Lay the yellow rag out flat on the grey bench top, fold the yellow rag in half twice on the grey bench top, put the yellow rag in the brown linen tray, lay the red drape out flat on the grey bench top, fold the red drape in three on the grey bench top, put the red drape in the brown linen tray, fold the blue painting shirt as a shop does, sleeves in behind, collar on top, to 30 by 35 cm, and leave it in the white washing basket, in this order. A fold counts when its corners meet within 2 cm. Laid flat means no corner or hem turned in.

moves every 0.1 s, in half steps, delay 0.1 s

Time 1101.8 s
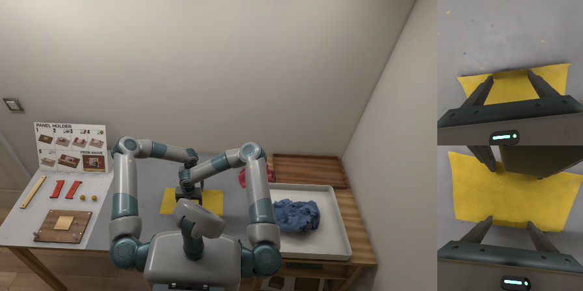C544 R466828463500600500600500495098e540719460 L467828495500600497600500496098e403716463

R501506496 L503504497501500499500
R501514493 L506514497e492534506
R501520493499498501500 L508520497503500500500e495536506
R501518493 L510520498503500500500
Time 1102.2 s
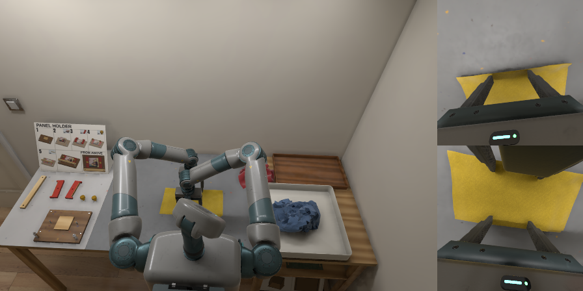C544 R466830462500600500600500495098e540720460 L467830495500600497600500496098e402720464

R501512496 L508514500503500500500
R503506497500500500500 L507508498
hold
hold
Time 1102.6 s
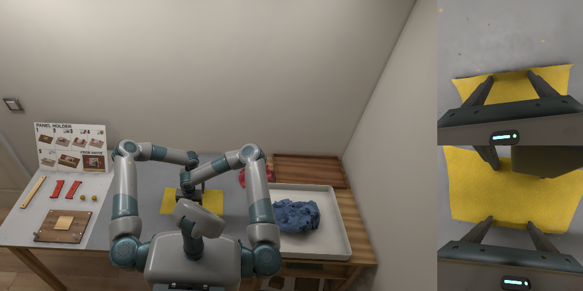C544 R466832462500600500600500496098e540722461 L468832495500600498600500496098e402722464

hold
hold
R501502499 L501500499
R501504499 L501504499
R501506499 L501508499
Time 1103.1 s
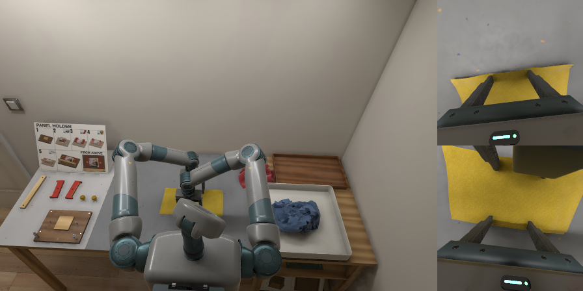C544 R466833462500600500600500496098e540722461 L469833495500600498600500496098e402722465

R501508499 L501508499
R501508499 L500508497
R501510499 L500510497
hold
